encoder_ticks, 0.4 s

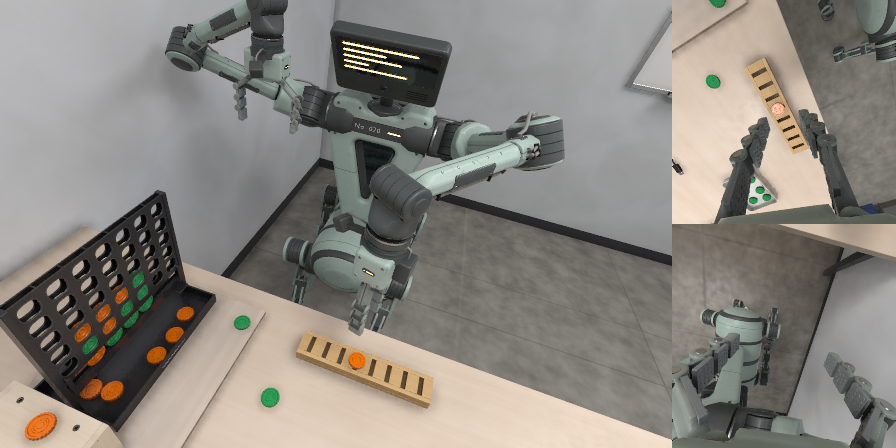R joints 129 58 -80 118 -48 115 -108, 344 -217 267, 0 0 -100, 0 -100 0, 116. L joints 119 20 -117 63 -58 89 -67, 656 126 141, -1 0 -100, -97 23 1, 46. Torso joints 206. Camera 1028 140 616, -76 -18 -63, -32 94 12
3512,2703,1139,3387,1497,3358,817,116,3407,2271,715,2770,1387,3064,1291,46,206

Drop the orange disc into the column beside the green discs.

3512,2703,1139,3386,1497,3358,817,116,3380,2261,690,2766,1385,3019,1395,46,206
